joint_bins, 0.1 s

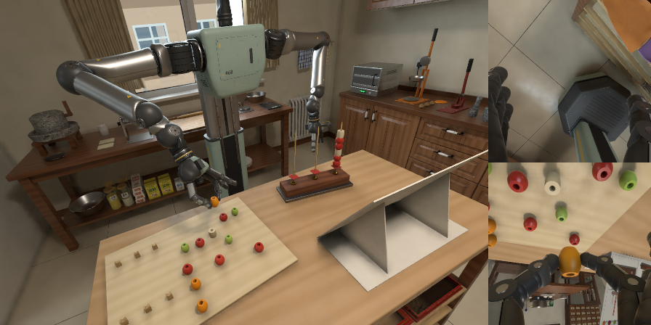R joints 89 88 -114 123 -35 -17 2, 485 -364 995, 51 20 -84, -37 93 0, 21, tips 0 -20 145, 23 87 141, 0 18 146, -23 90 139. L joints 61 93 -131 121 -12 -30 -146, 208 440 810, 17 2 -99, 49 -87 7, 126, tips 0 76 145, 23 -74 147, 0 -74 147, -23 -74 147. Torso joints 857. Base. Camera 1011 -546 1431, -75 44 -50, 55 83 -9

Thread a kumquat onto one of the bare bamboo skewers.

121 119 146 131 115 124 143 12 128 128 128 128 128 128 128 128 128 128 128 128 128 128 128 128 128 128 128 255 128 128 128 128 128 128 128 128 128 128 128 128 128 128 128 128
